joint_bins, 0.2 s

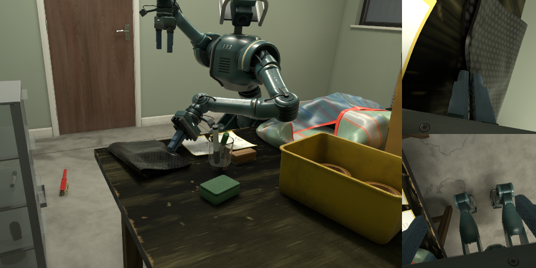R joints 130 3 -98 72 -51 98 -112, 414 41 314, 0 0 -100, 0 -100 0, 110. L joints 38 65 -55 117 12 -77 160, 517 387 26, 71 41 -57, 60 7 80, 4. Torso joints 257. Camera 905 1284 450, -45 -82 -36, -88 46 5

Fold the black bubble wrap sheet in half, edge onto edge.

128 128 128 128 128 128 128 255 128 128 128 128 128 128 128 1 128
